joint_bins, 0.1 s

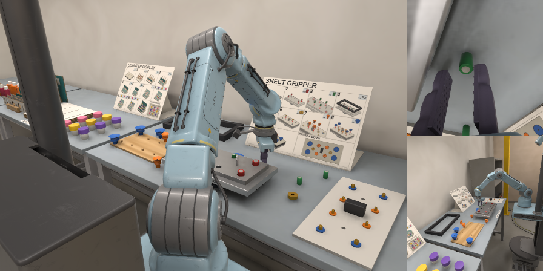R joints -34 48 -27 91 12 56 31, 604 167 902, 0 0 -100, 76 65 0, 25. Torso joints 529. Base. Camera -245 -325 1370, 69 62 -37, 66 -75 -4

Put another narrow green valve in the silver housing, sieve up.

129 130 129 128 129 126 127 88 128 128 128 128
